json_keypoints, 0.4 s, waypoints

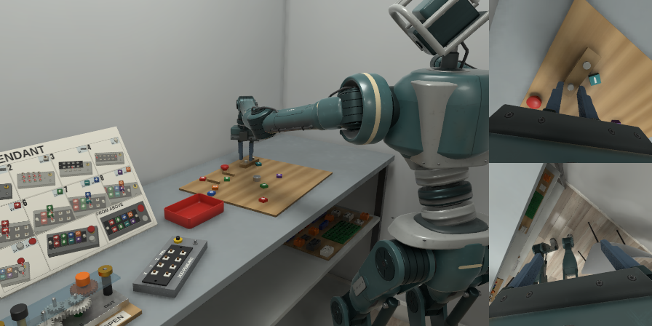R 358 -212 205, 0 0 -100, 0 -100 0, 110. L 587 412 45, 0 0 -100, -40 -92 0, 27. Base. Camera -919 695 549, 93 -17 -33, -18 -98 0
{"right": {"points": [358.1, -212.1, 324.7, 358.1, -147.2, 204.6, 358.1, -277.2, 204.7]}, "left": {"points": [586.5, 412.5, 165.5, 577.4, 390.6, 45.5, 596.3, 433.9, 45.4]}, "base": [0.0, 0.0, 0.000]}

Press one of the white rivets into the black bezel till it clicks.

{"left": {"points": [586.5, 412.5, 157.5, 577.5, 390.6, 37.5, 596.2, 433.9, 37.4]}, "base": [0.0, -0.1, 0.000]}
